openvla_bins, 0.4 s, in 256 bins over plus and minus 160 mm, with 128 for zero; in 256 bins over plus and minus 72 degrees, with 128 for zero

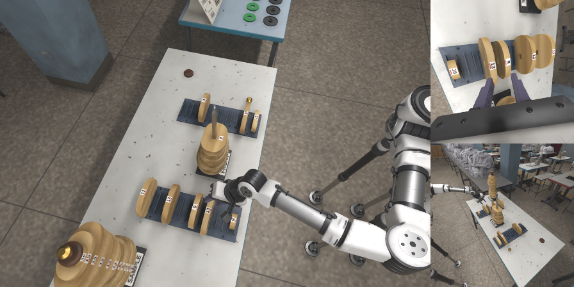R -6 197 882, -49 38 79, -86 -34 -37, 36. Base. Camera 1057, 1 -48 -88

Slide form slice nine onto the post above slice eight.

99 133 138 124 154 121 82 128 128 128
